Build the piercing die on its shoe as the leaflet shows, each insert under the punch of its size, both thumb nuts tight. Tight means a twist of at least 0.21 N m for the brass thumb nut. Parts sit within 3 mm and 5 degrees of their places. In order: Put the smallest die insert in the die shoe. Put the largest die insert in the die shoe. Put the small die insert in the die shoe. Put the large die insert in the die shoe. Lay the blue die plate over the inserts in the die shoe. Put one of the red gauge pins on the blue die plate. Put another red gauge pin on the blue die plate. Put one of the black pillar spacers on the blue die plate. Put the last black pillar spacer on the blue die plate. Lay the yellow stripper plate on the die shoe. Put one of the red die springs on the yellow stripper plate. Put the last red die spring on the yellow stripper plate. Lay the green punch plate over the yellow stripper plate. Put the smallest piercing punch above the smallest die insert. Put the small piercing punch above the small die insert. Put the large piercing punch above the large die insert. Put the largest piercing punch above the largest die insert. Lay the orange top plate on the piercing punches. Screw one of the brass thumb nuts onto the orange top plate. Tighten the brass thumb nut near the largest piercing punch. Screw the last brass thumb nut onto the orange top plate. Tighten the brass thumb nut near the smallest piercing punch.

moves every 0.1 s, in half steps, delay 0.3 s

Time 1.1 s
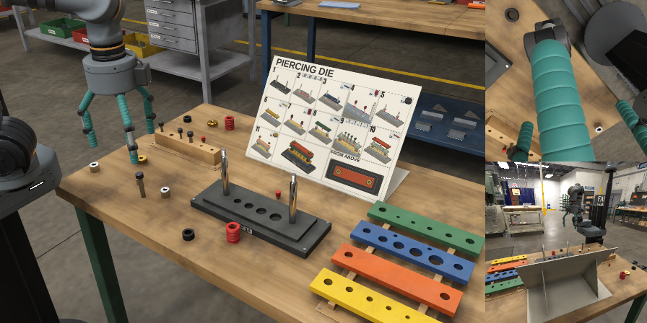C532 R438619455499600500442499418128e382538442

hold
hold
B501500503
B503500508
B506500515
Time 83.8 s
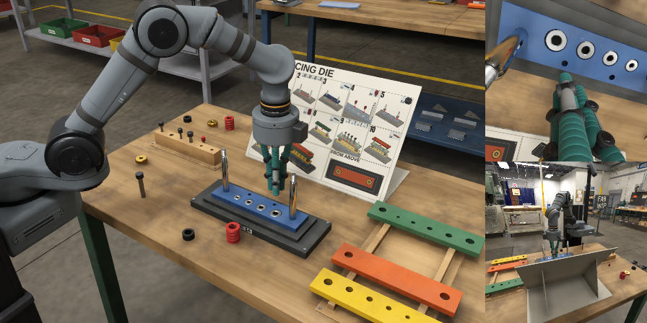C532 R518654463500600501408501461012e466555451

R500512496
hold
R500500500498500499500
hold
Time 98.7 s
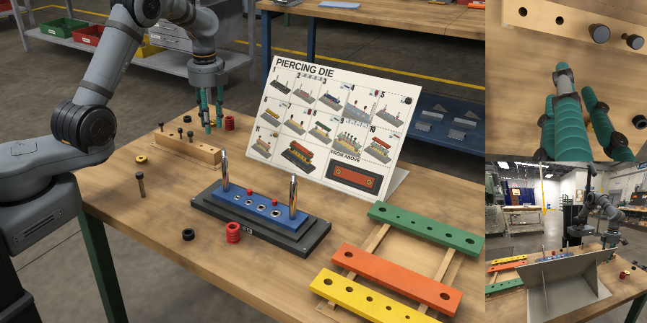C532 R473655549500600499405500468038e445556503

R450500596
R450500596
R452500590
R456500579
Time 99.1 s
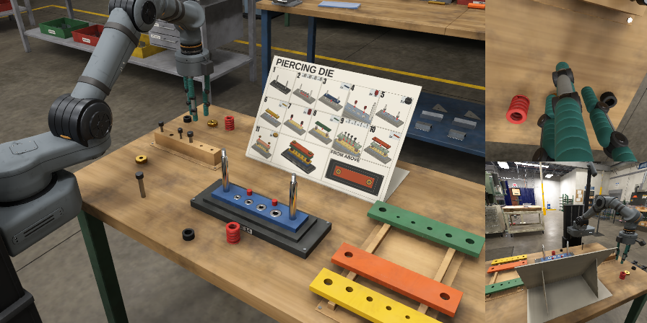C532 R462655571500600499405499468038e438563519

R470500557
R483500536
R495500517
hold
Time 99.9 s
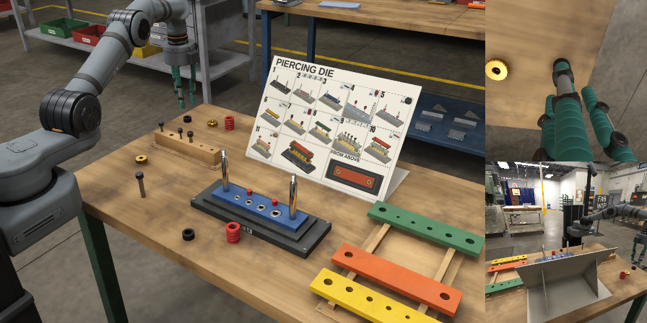C532 R451655592500600500405500468038e429578538

R502534496
R503544497
R503546497
R503540499
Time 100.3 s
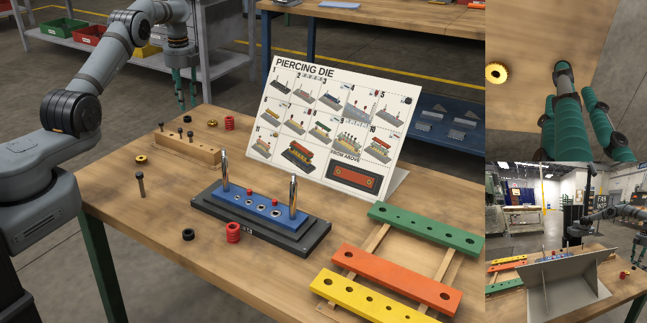C532 R451658592500600500405500469038e430578538

R500530500
R500522500
R500510500
hold
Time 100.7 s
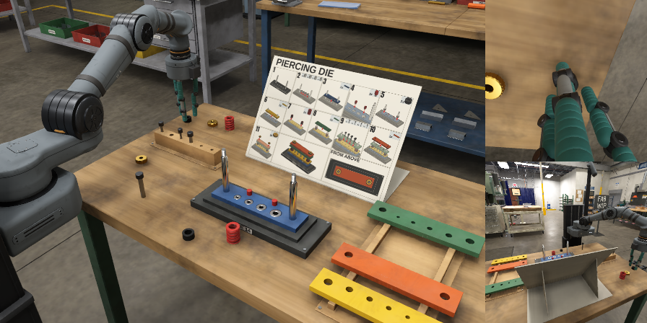C532 R452668591500600500405500469038e431581538

R500500500
R500500500500500500481
hold
hold
hold
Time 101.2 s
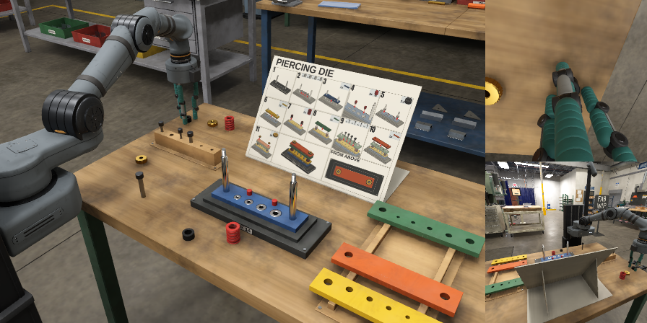C532 R452670591500600500405500469038e431582538

hold
hold
hold
hold
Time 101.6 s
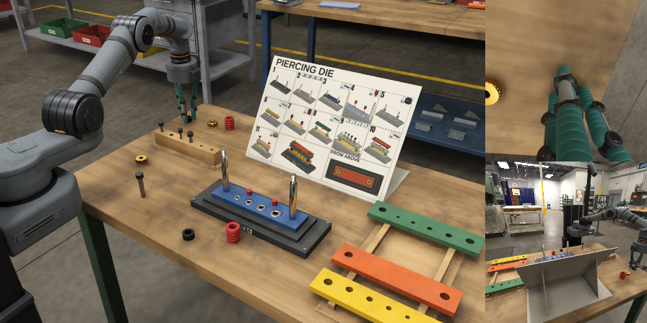C532 R452670591500600500405500469027e431582538

R500486500
R502474494
R509464469
R517460442
R527458420
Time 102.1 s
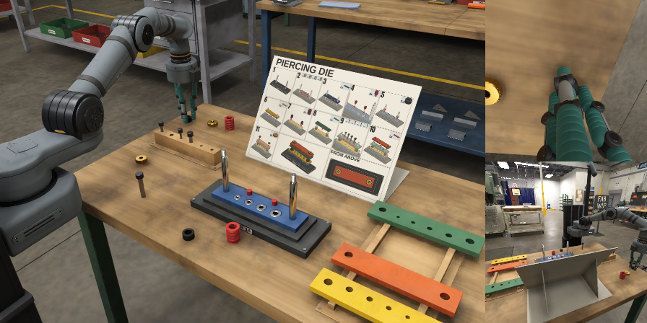C532 R452669591500600500405500469027e431581538

R530460406499498502500e527436420
R530462400
R531462398
R530464400
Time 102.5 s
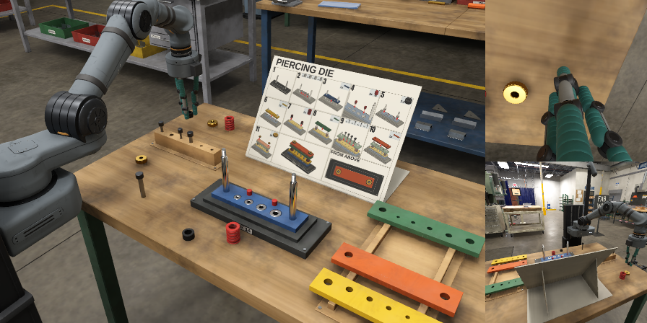C532 R455661581501600501405501469027e433569528

R530464402
R530462400497498501500
R531462398
R530462400
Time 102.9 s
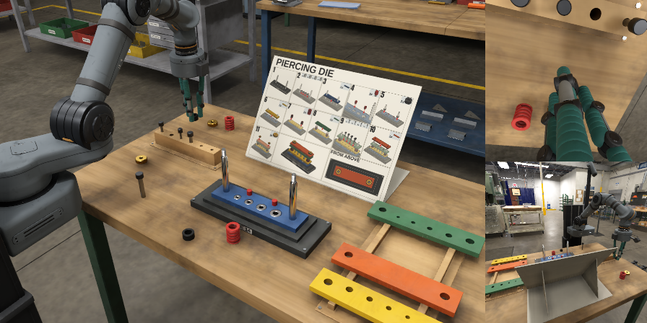C532 R462652559500600501405501468027e437556509

R532462401
R532464401
R532464401
R530462400497498501500
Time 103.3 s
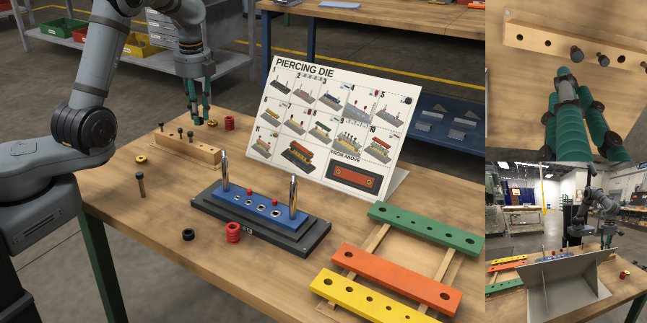C532 R468644537500600501406501467027e438547491

R531462398
R533466399
R533468399
R534472397498500499500
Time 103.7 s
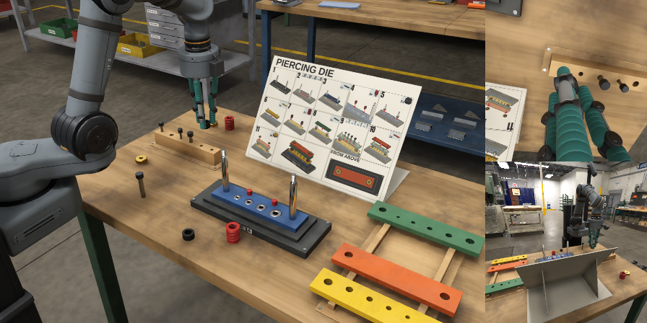C532 R475636516500600501406500466027e437542474

R534476397
R531480405e503500445
R529484415497498501500
R521492437
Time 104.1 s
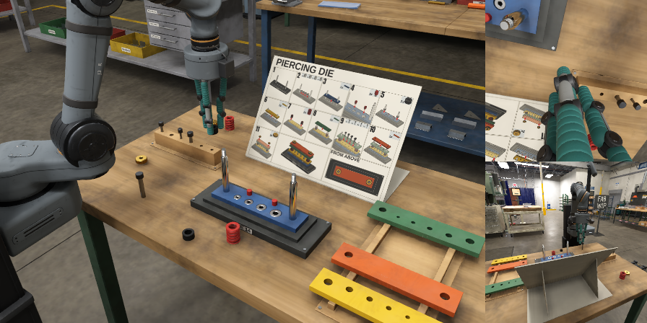C532 R482629494500600501406500466027e435539460

R513496464
R504498484
hold
R500500500
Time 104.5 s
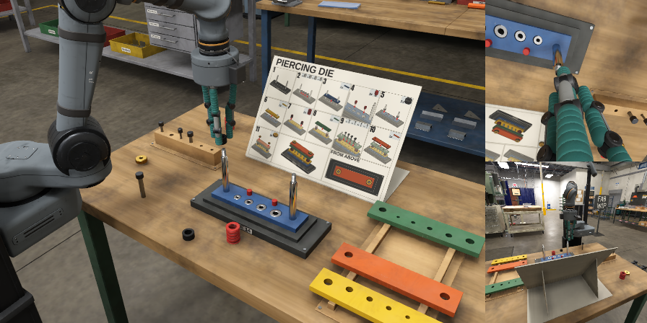C532 R487626476499600501406500465027e436539450

hold
hold
hold
R502510501
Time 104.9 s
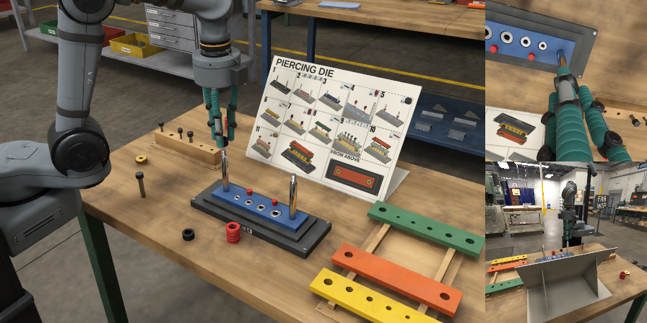C532 R488625474500600500406500465027e436539449

R502520501
R502530501
R503536499
R501542498
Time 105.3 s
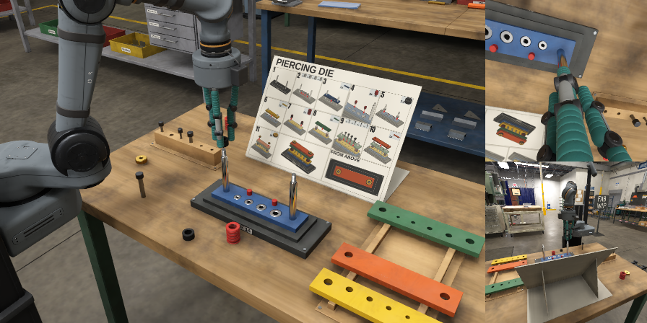C532 R488626474500600500406500465027e436539449

R500546500
R500554500501500498500
R502564501
R502570501
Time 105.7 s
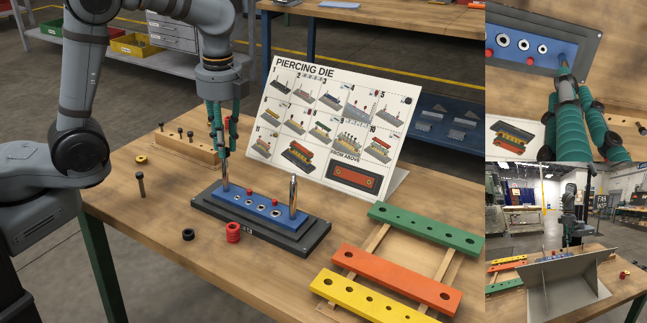C532 R488634474499600500406499465027e439540450

R500570500
R500558500
R500542500
R500528500
